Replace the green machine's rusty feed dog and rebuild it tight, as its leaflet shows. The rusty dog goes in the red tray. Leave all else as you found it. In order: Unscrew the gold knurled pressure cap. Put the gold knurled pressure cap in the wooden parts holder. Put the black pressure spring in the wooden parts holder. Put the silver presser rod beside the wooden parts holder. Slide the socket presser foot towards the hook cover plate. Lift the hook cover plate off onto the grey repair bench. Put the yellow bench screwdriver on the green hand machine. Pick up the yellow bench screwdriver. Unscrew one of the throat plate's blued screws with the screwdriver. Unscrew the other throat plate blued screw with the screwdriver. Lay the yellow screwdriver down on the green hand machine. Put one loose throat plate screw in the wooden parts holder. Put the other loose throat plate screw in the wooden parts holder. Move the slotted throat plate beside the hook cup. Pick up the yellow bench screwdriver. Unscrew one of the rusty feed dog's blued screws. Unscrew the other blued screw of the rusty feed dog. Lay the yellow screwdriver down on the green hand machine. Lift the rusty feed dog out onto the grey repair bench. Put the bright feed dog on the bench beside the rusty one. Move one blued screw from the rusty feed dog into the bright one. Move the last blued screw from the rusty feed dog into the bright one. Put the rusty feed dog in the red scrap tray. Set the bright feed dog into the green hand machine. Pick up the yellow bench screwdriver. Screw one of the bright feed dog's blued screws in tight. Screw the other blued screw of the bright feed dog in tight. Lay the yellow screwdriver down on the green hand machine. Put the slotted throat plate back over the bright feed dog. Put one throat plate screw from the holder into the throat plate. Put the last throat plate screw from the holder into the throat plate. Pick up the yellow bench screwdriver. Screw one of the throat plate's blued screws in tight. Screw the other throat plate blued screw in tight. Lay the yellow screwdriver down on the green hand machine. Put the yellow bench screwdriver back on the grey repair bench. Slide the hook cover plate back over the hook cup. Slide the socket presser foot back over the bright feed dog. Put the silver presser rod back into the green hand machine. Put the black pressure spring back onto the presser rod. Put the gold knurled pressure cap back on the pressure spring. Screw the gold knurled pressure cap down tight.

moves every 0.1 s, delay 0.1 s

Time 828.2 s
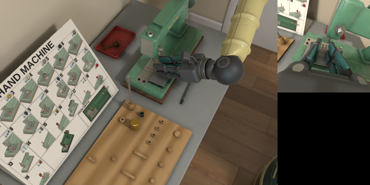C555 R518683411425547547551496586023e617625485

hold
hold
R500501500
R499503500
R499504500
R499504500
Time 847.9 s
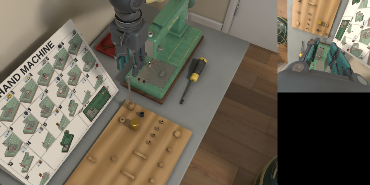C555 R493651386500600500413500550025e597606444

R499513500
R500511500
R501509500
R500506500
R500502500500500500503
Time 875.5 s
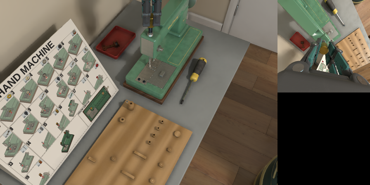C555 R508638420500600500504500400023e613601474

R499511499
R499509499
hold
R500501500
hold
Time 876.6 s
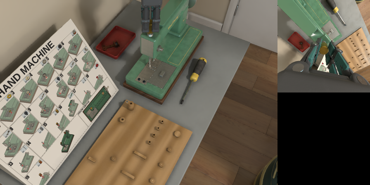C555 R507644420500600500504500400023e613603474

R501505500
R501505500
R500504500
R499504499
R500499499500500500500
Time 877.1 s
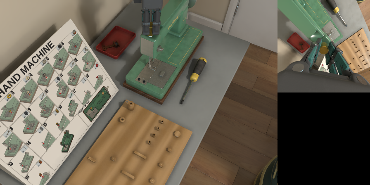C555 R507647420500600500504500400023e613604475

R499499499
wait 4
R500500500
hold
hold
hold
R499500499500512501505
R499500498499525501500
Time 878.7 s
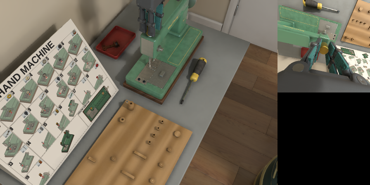C555 R507647421500600500430500428024e615597474

R499500498500550500500
R498500498500551500500
R498500498500550500500
R498500498500550500500
R499500499499551500500
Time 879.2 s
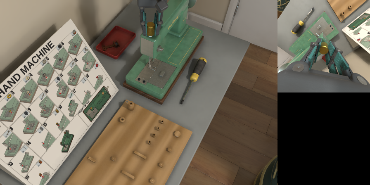C555 R507647421500600501401500516024e615592472

R499500499499551500500
R498500498500551500500
R498500498500552500500
R498500498500552500500
R498500498500552500500
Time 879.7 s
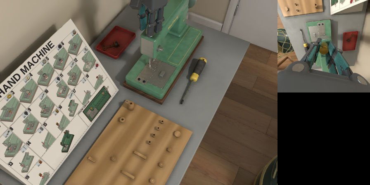C555 R507647421500600500458500591024e616587470

R499500498500553500500
R499500498500553500500
R499500498500552500500
R499500498500553500500
R498500498500552500500
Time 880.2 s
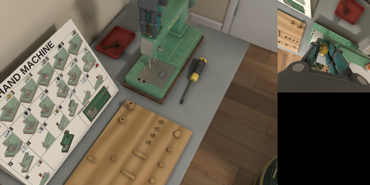C555 R507647421500600500554500584024e617580467

R498500498500553500500
R498500498500552500500
R499500498500552500500
R499501498500553499500
R498501498500547499500
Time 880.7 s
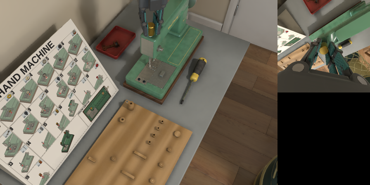C555 R507647421500600500600500499024e619573462

R498500498500536500500
R498501498500524500515
R498501498500511500512
R499500498
hold
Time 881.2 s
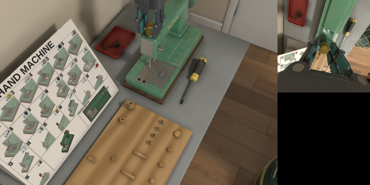C555 R507647420501600499588499453036e618570459

R501499500500493501500
R500500500500482500500
R500500500500470500500
R500500500500458500500
R501500500500450500500
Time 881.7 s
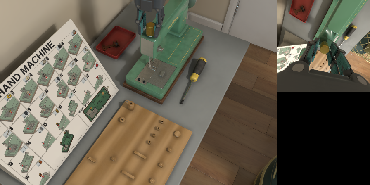C555 R507647420500600500599500487036e618573462

R500500500500448501500
R500500500500449501500
R500500500500448500500
R500500500500448500500
R500501499500448501500
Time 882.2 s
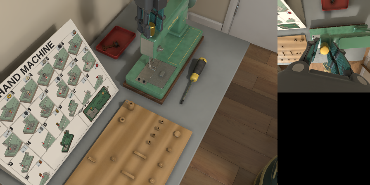C555 R507647420501600500565499576036e617581467

R500500499500448501500
R501499500500448500500
R500500500500448500500
R500500500500448500500
R500500500500448500500
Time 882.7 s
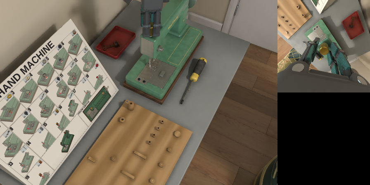C555 R507647420500600500470500596036e616587470

R500500500500448501500
R500500499500449501500
R500500499500450500500
R500500499500450500500
R500500500500451500500
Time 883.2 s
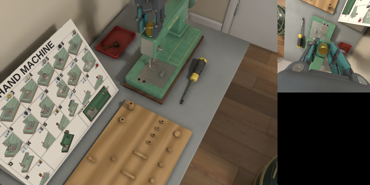C555 R507647420500600500404500528036e615592472

R501500500500451500500
R500500500500450501500
R500500500500451501500
R500499500500451500500
R500500500500451500500
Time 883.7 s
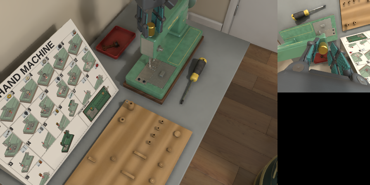C555 R507647420500600500422499438036e615597473

R500500499500451501500
R500500499500453501500
R500499499500460500500
R500500500501470500484
R500500500501484500500
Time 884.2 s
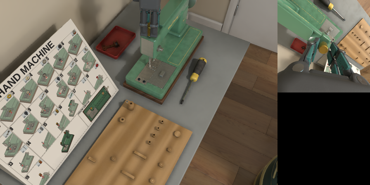C555 R507647420500600499495499400036e614600474

R501500500500495500500
hold
hold
R500499499500500500494
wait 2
R500499499500512500500
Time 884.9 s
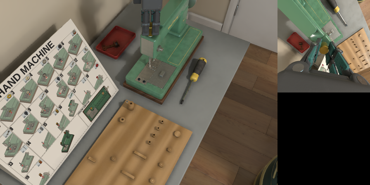C555 R507647420500600500504500400024e614600474

R500499499500525500500
R500499499499537500500
R500499499499546500500e500497500
R500499498500549500500
R500499498500549500500
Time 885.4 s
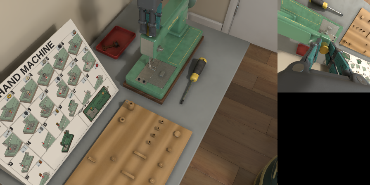C555 R507647421500600500453500412024e614598474

R500500498499549500500
R499500498499550500500
R499500498500551500500
R499500498500550500500
R499500498500549500500
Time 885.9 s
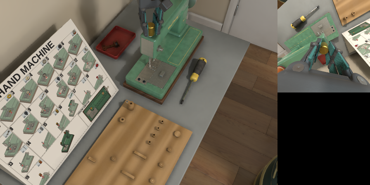C555 R507647421500600501400500497024e615593473

R499499498500549500500
R498499498500551500500
R498499498500551500500
R498500498500552500500
R498500498500552501500e501493497
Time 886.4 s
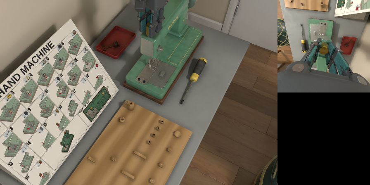C555 R507647421501600501441500581024e616588470

R498500498500552501500
R499500498500552500500
R499500498500552500500
R499500498500552500500
R499500498500552500500
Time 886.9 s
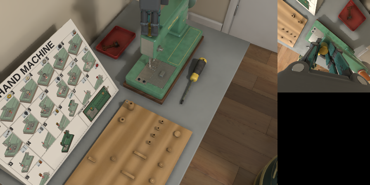C555 R507647421501600500537500593024e617582468

R499500498500552500500
R499500498500552500500
R499500498500553500500
R499500498500553500500
R498500498500552499500
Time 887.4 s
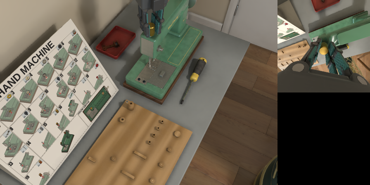C555 R507647421500600500598500519024e618575464

R498500498500546499500
R498500498500536500500
R499500498500524500514
R499500498500510500512
R499500498500502501500
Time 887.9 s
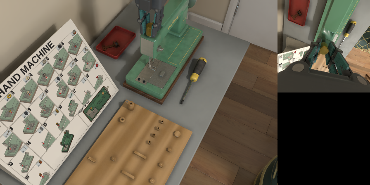C555 R507647420501600499589499454029e618571460

hold
R500499500500494500500
R500499500500483500500
R500500500500469500500
R500500501500457500500
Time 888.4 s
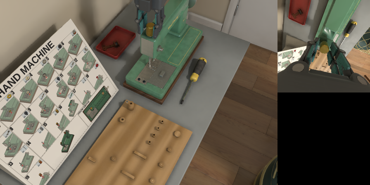C555 R507647420500600500596500470036e618573462

R500500500500450501500
R500500499500448501500
R501500499500448500500
R500500500500449500500
R500500500500449501500
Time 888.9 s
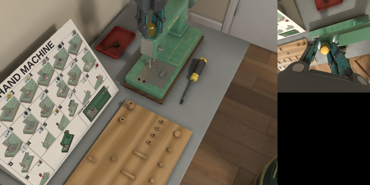C555 R507647420501600500579500562036e617580466

R500500500500448501500
R500499500500448500500
R500500499500448500500
R500500500500448501500
R501500500500448501500
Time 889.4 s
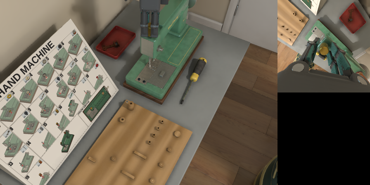C555 R507647420500600500490500600036e616586470

R500500500500448500500
R499500499500448500500
R500501499500449500500
R501500500500450501500
R500499500500450501500
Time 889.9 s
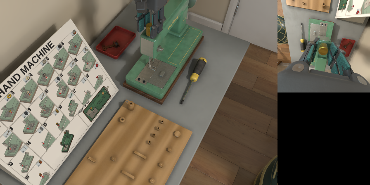C555 R507647420500600500411500546036e615592472

R500500500500451500500
R500501499500450500500
R500500500500450501500
R500499500500450501500
R500500500500451500500
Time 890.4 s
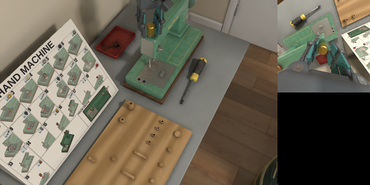C555 R507647420499600500412499453036e615596474

R500500499501451500500
R500499499501451501500
R501499500500453501500
R500500500500461500500
R500501500500470500484
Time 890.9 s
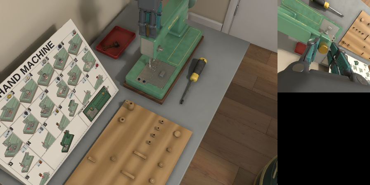C555 R507647420499600500483500401036e614600474

R500500499500483500500
hold
hold
hold
R500499499500500500494
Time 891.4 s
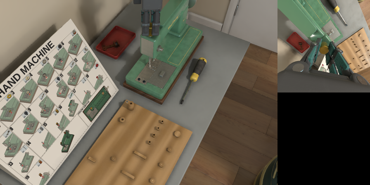C555 R507647420500600500504500400024e614600474

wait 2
R500499499500512500500
R500499499500525500500
R500499499500537500500
R500499498500546500500e500497499
R500499498500549500500
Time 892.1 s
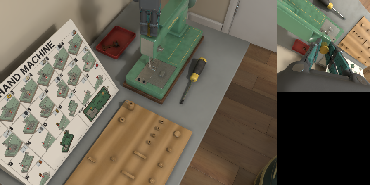C555 R507647421500600500462500408024e614599474

R500499498499550500500
R500499498499550500500
R499499498499550500500
R499499498500550500500
R499499498500550500500
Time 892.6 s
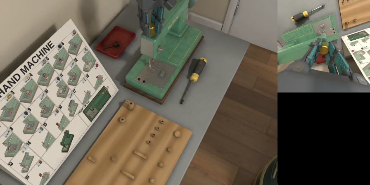C555 R507647421500600500403500477024e615595473

R499499498500551500500
R498499498499550500500
R498499498499550500500
R498499498500551500500
R498499498500552500500
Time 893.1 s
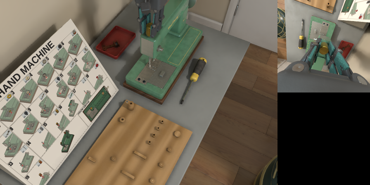C555 R507647421501600500426500567024e616590471

R499499498500552500500
R499499498500553500500
R499500498500553500500
R499500498500552500500e501492496
R499500498501553500500
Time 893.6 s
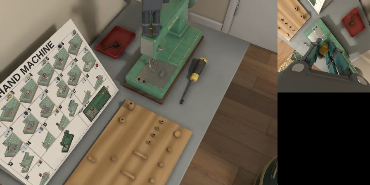C555 R507647421501600500517500599024e617584469

R498500498500553500500
R499500498500552500500
R499500498500552500500
R499500498500553500500
R499500498500552500500
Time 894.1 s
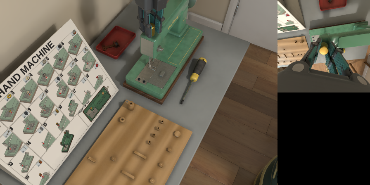C555 R507647421500600500592500538024e618577465

R498500498500552499500
R498500498500547499500
R498500498500537500500
R499500498500523500515
R499500498500510500512
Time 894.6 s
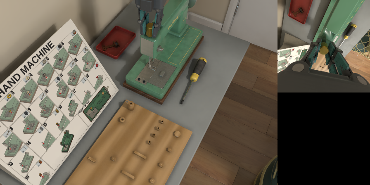C555 R507647421501600499591499458024e618572461

hold
hold
R500500501500494501500
R500500500500483501500
R500500500500469500500
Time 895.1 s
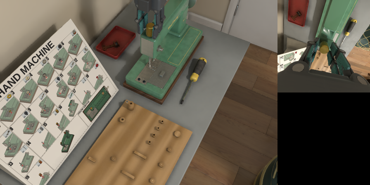C555 R507647420500600500592500460036e618572462

R500500500500457500500
R500500500500450500500
R500499499500449501500
R500500499500448501500
R500499500500448500500
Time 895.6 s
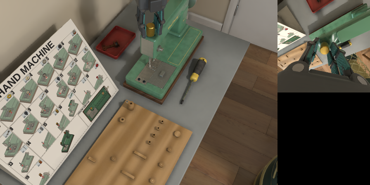C555 R507647420500600500590500545036e617579466

R500500500500448500500
R500500500500448501500
R501500500500448501500
R500500500500448500500
R500500499500449500500
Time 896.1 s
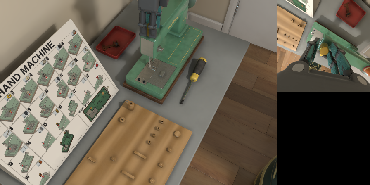C555 R507647420500600500510500600036e616586469

R500500499500449501500
R500499500500448501500
R500500500500448500500
R500501500500449500500
R500500499500450501500
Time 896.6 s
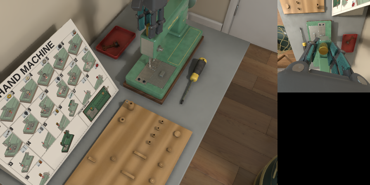C555 R507647420500600500422500562036e615591472

R501499499500450501500
R501500500501451500500
R500500500500451500500
R500500500500451500500
R500500500500450501500
